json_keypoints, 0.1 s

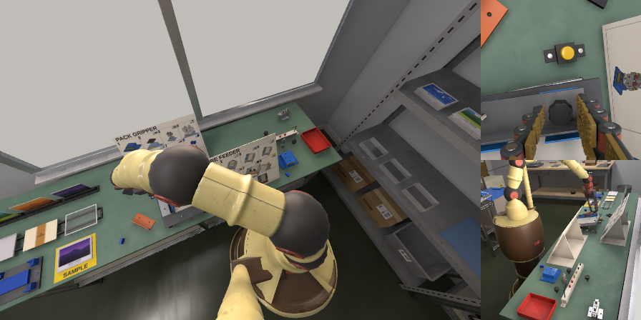R 376 575 133, 20 6 -98, 97 15 20, 38. Base. Camera 39 190 955, 47 -7 -88, -13 -99 1
{"arm": {"points": [352.0, 568.0, 250.5, 347.7, 570.3, 127.1, 404.0, 579.3, 139.1]}, "base": [0.0, 0.0, 0.000]}

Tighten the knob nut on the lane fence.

{"arm": {"points": [352.0, 567.5, 252.4, 348.3, 566.9, 129.0, 403.1, 582.3, 141.0]}, "base": [0.1, -0.1, 0.000]}
